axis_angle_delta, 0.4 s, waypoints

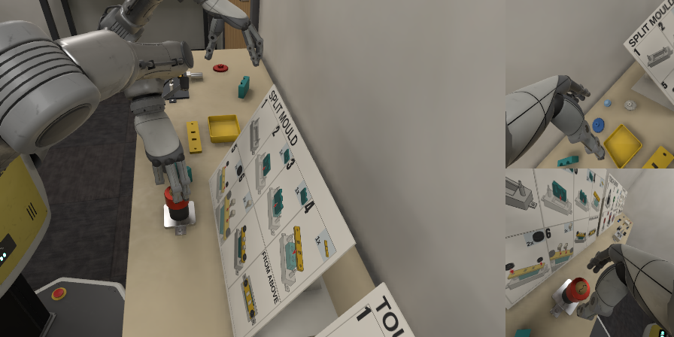R 413 139 111, 0 -1 -100, 50 -87 1, 79, tips 11 4 134, 26 98 136, 6 99 135, -11 43 71. L 494 460 245, 0 0 -100, -100 0 0, 104, tips 9 10 133, 25 -112 135, 7 -113 135, -11 -113 131. Camera 602 -385 625, -4 75 -66, 100 8 4

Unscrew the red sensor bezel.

right position: 0.1 -0.1 -3.9; rotation: 0.87 -0.48 -0.12 0.1; thumb: 0.0 0.0 0.1; index: 0.0 0.0 0.0; middle: 0.0 0.0 0.0; ring: 0.0 0.0 0.0
left position: 0.0 0.0 0.0; rotation: 0.40 -0.86 -0.32 0.1
